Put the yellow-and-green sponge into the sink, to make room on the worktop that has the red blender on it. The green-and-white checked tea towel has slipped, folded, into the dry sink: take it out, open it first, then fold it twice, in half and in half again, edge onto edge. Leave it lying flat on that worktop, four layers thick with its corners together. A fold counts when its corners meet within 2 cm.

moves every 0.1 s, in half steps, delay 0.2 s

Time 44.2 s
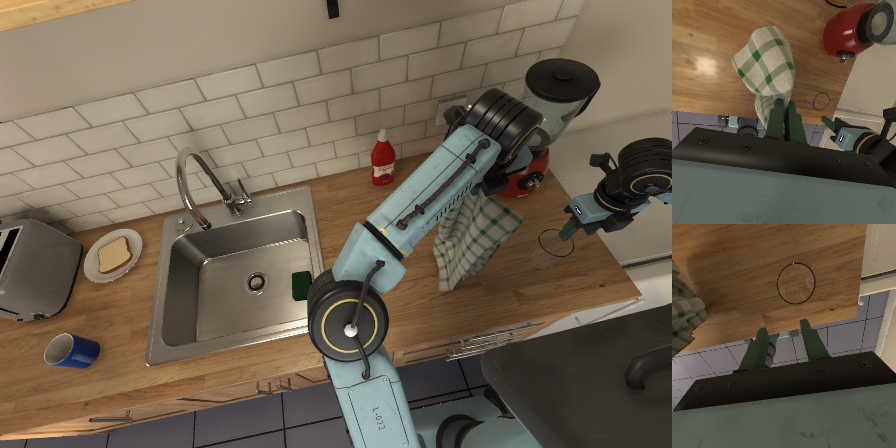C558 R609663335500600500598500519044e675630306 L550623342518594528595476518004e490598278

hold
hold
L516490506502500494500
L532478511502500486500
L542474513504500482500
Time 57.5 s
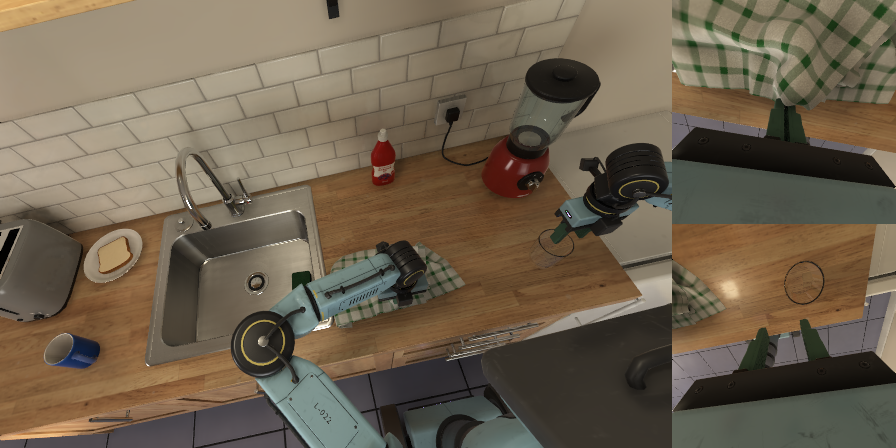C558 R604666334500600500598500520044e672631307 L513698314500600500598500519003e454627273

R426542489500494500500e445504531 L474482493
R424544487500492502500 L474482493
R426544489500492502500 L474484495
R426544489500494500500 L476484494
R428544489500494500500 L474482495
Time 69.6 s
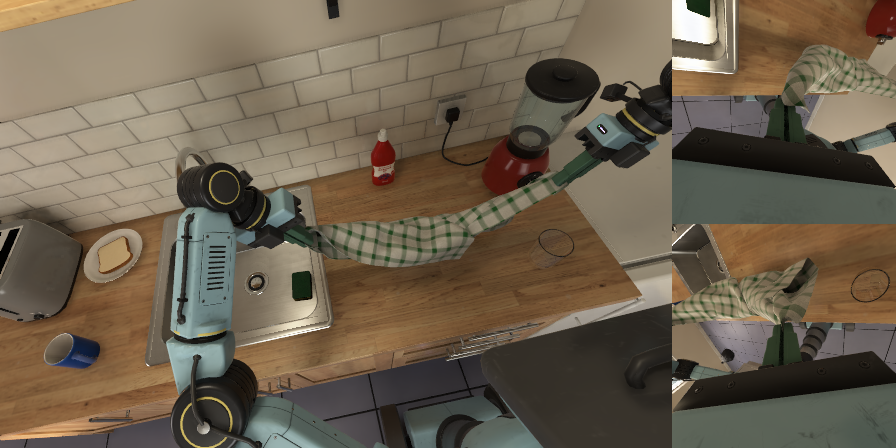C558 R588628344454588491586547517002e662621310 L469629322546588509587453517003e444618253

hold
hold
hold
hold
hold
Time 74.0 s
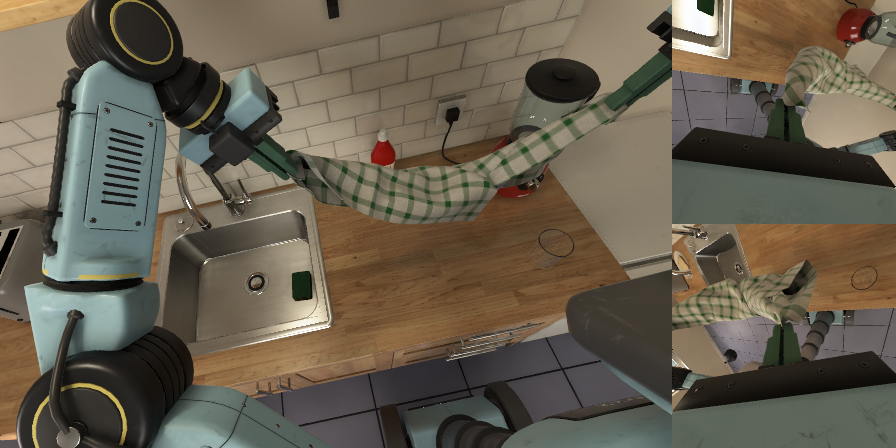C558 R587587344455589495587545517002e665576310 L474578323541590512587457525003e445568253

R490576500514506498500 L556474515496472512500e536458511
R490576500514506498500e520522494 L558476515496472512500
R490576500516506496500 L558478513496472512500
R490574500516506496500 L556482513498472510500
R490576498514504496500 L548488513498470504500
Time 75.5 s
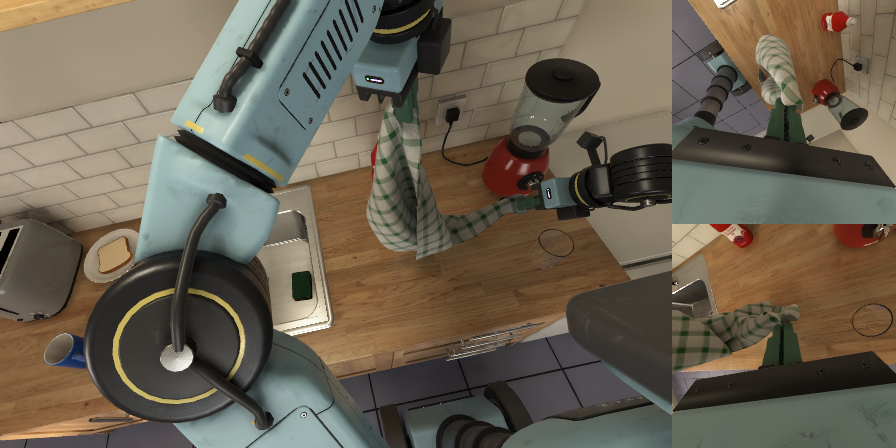C558 R577648344467586538594527519002e669598312 L514567333516597521542475587003e472547264

R458562495512502498500 L542498511496470498500
R454558493512502498500 L538498511496472498500
R448554491514502498500 L534498509496472498500
R446552491514502498500 L528500507498472498500
R446552491512502498500 L522498506498474498500
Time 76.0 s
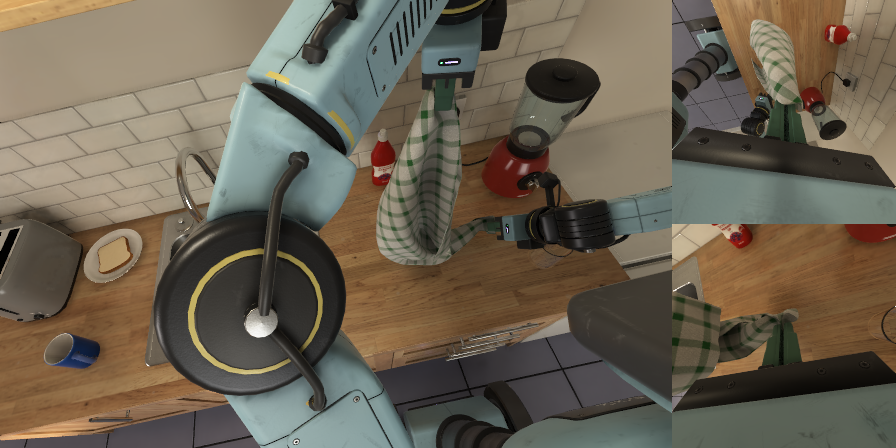C558 R568664342471583548595523519002e656608318 L525567336512597520518478596003e482543267

R448552491512502498500 L520498506498478496500
R448552493512504496500 L520498506498478496500
R444550491514504496500 L518500506498478496500
R444546489514502498500 L514500504498478496500
R444538485510502498500 L514500504498478496500
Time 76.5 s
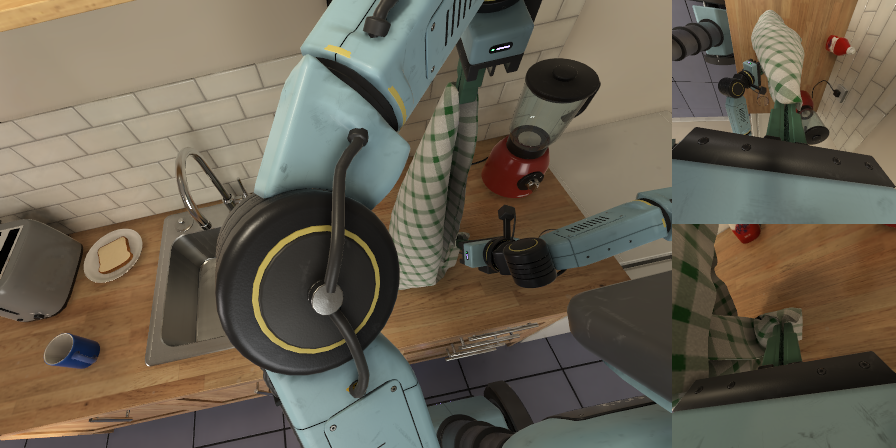C558 R552680340474576559597517519002e637619321 L533567338510597520492481598003e489542269

R446530483508502498500 L514500504498478496500e518492498
R446522481 L514500504498478496500
R446516479 L514498504500478496500
R446508479e444504489 L514498504500478496500
R446504477e438486491 L512500504498478496500
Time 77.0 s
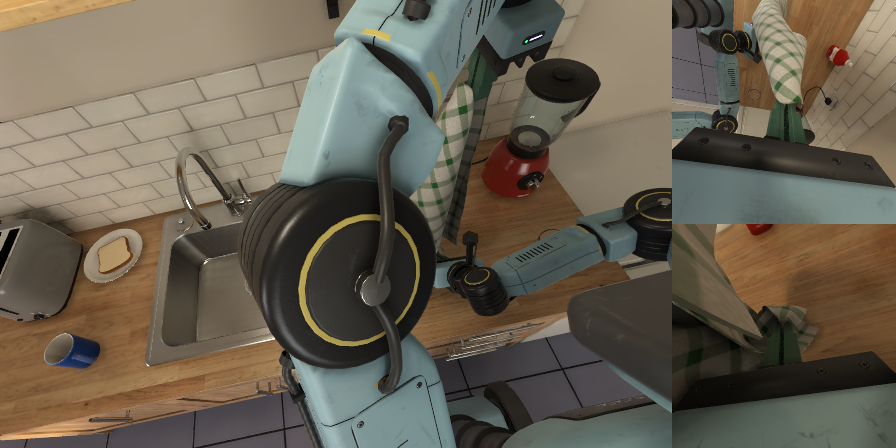C558 R537690336477571566597514519002e618628319 L537567339510598520471484594003e494541270

R448502475e440486489 L512500504498478496500
R448502477 L512500504498478494500
R456502481 L512500504498480496500
R466500485 L510500504498482498500
R482500490 L508500502
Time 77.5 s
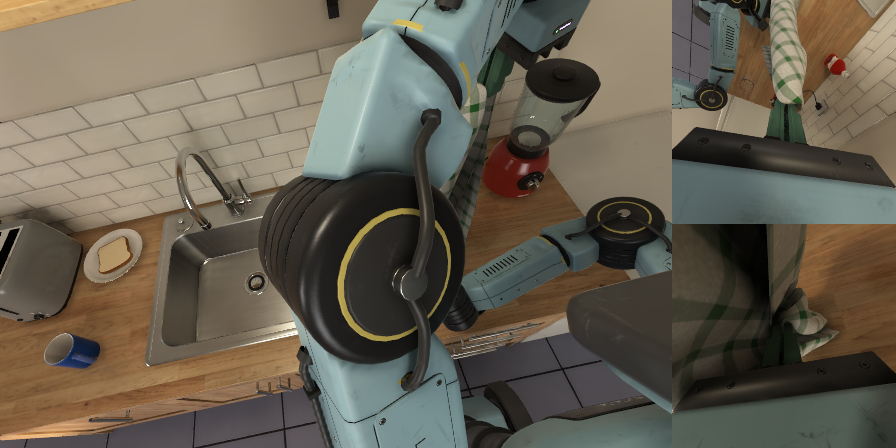C558 R523691330477571566597514519002e602628315 L540567340510597520453487587003e497541270

hold
hold
L500498500
hold
hold
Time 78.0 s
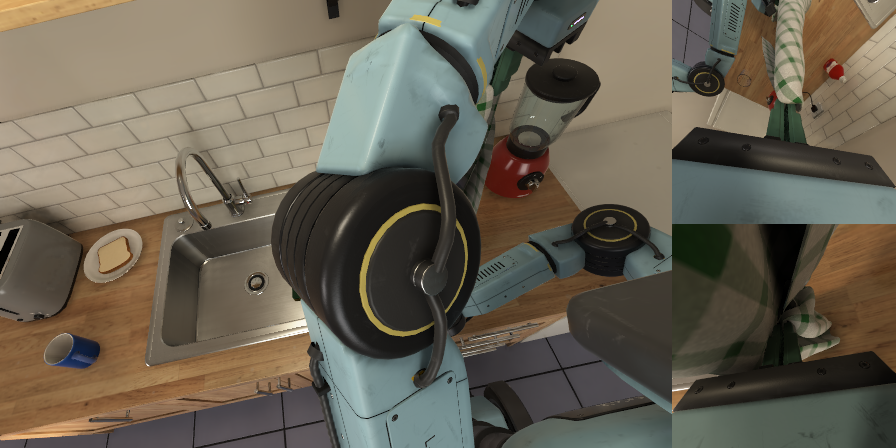C558 R517691328477571566597514519002e597628313 L542567341510597520444489582003e499541271

hold
hold
hold
hold
hold
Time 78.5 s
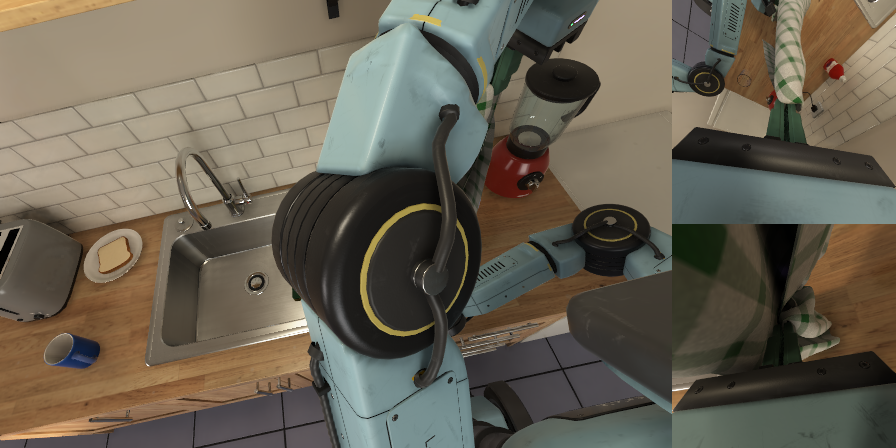C558 R517691328477571566597514519002e598628313 L542567341510597520444489582003e499541271

hold
hold
hold
hold
hold
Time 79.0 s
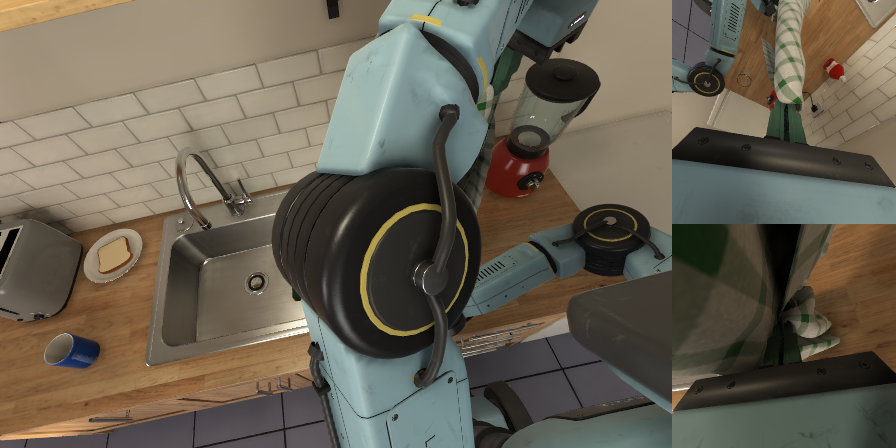C558 R517691328477571566597514519002e598628313 L542567341510597520444489582003e499541271

hold
hold
R506496488492498500500 L494502508502498502500
R510492476486496500500 L488506516504498504500
R513486466480496498500 L486510524506500506500
R517486458476496498500 L483512528506500508500
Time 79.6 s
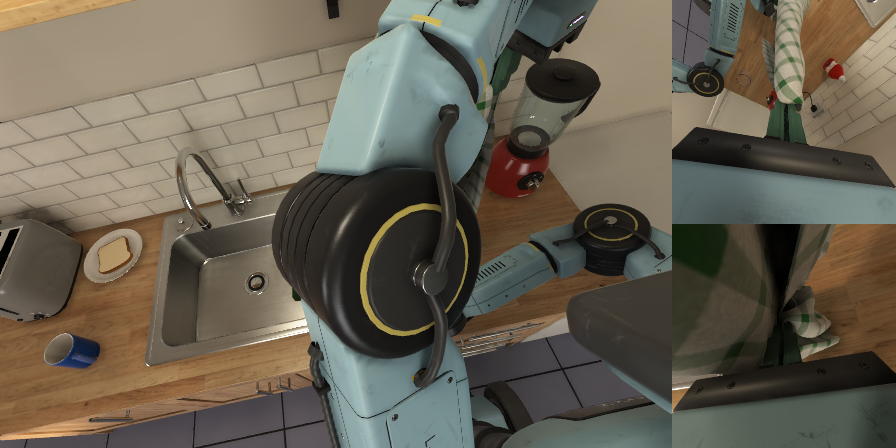C558 R518691327477573565597514519002e598628314 L541567341510597521444488582003e499541271

R519484454474496499500 L481512530506500510500
R519484452474494499500 L481512530508500510500
R519484452474494499500 L479512530508498508500
R517484452474494499500 L475512530508498508500
R517484452472496499500 L473512529508500510500e500500500
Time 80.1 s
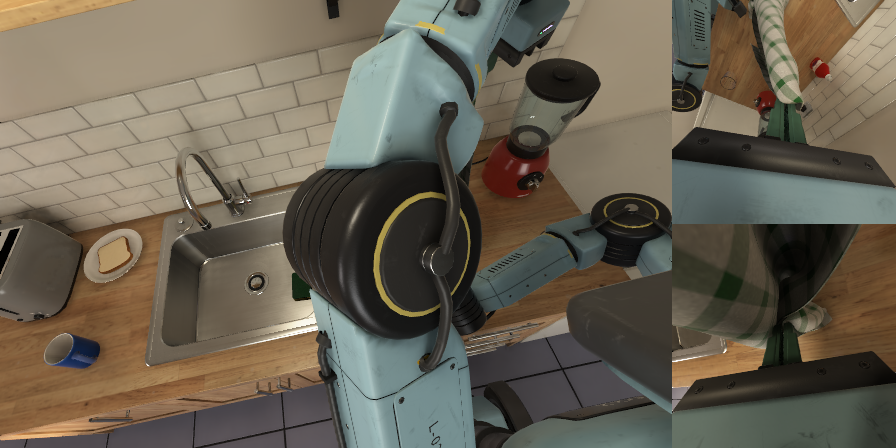C558 R522687316475584549596517520002e605626317 L537569348503597526445480581003e500543273

R519484454472496499500 L470512525508500510500
R523482458474494499500 L470512521508500508500
R527482461474494499500 L464512519508500506500
R537480465474496499500 L460512517508502502500
R547478471476496496500 L458512513506502502500
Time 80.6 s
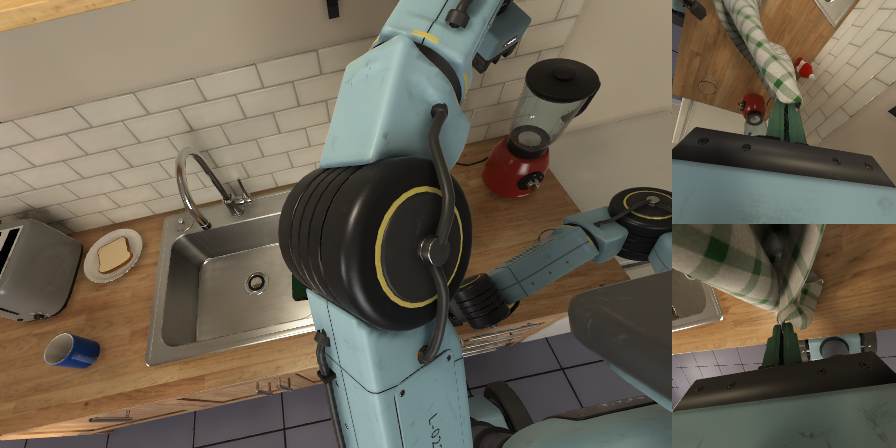C558 R528682302474594523596522520002e611625319 L529573356494594534447469579003e499543274

R564474483482496494500e560496509 L458512509504502502500
R578472494486496492500 L458510505504502502500
R584472504486498492500 L458512503506502502500
R584470508486498492500 L458510505e470498485
R584472510488496492500 L460510505504500502500
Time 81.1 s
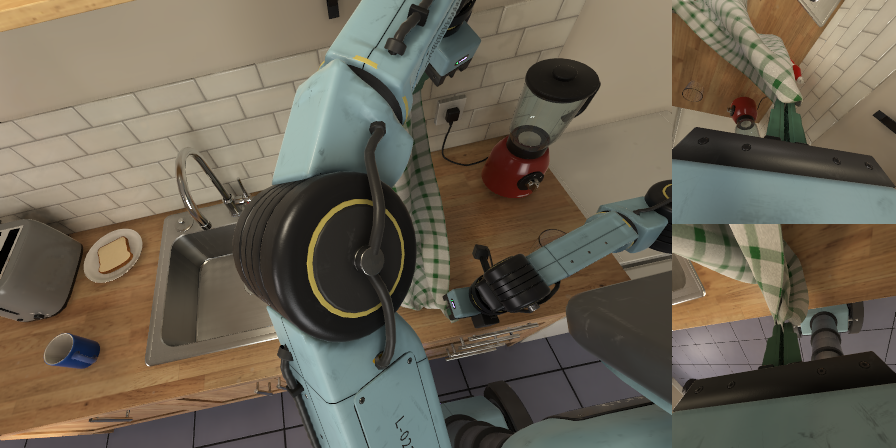C558 R543675296477597503596522519002e626624321 L518577359493592539449464578003e490545273

R580474510490496492500 L464508505504500502500
R568480509490498492500 L472506503504502502500
R550484505492498494500 L478504502
R526492503 L486502500
L496502500
